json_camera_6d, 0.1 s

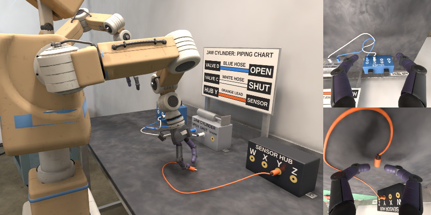R 104 204 839, 34 94 4, 50 -22 84, 30, tips 0 -23 130, 0 23 131. L -142 -111 1210, 18 92 34, -48 -22 85, 92, tips 0 54 146, 0 -54 147. Base. Camera 426, 1 -97 -25
{"right": {"position": [0.104, 0.204, 0.839], "rotation": [-0.796, 0.260, 0.546, 0.504, -0.216, 0.837], "gripper": 0.030, "thumb": [0.000, -0.023, 0.130], "index": [0.000, 0.023, 0.131]}, "left": {"position": [-0.142, -0.111, 1.210], "rotation": [-0.860, 0.315, -0.401, -0.477, -0.220, 0.851], "gripper": 0.092, "thumb": [0.000, 0.054, 0.146], "index": [0.000, -0.054, 0.147]}, "base": [0.000, 0.000, 0.000]}

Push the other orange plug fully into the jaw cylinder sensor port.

{"right": {"position": [0.104, 0.204, 0.840], "rotation": [-0.796, 0.260, 0.547, 0.504, -0.216, 0.836], "gripper": 0.028, "thumb": [0.000, -0.023, 0.130], "index": [0.000, 0.022, 0.131]}, "left": {"position": [-0.142, -0.111, 1.210], "rotation": [-0.860, 0.315, -0.401, -0.477, -0.220, 0.851], "gripper": 0.092, "thumb": [0.000, 0.055, 0.146], "index": [0.000, -0.054, 0.147]}, "base": [0.000, 0.000, 0.000]}
